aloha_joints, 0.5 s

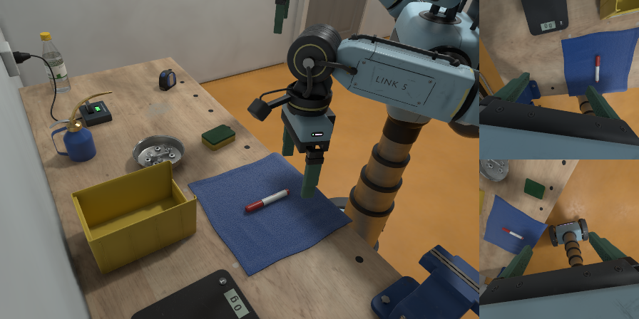R joints 126 1 -97 68 -54 98 -113, 419 48 1253, 0 0 -100, 0 -100 0, 110. L joints 12 111 -3 101 109 -98 31, 314 535 1167, -4 8 -100, 37 -93 -8, 110. Torso joints 319. Camera 330 1015 1582, 14 -75 -65, -97 -22 5
[0.204, 1.945, -0.050, 1.762, 1.894, -1.704, 0.534, 1.00, 2.197, 0.010, -1.695, 1.181, -0.947, 1.706, -1.967, 1.00, 0.319]

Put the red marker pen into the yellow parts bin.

[0.539, 1.788, -0.496, 1.925, 1.650, -1.647, 0.885, 1.00, 2.197, 0.011, -1.696, 1.184, -0.948, 1.704, -1.966, 1.00, 0.320]
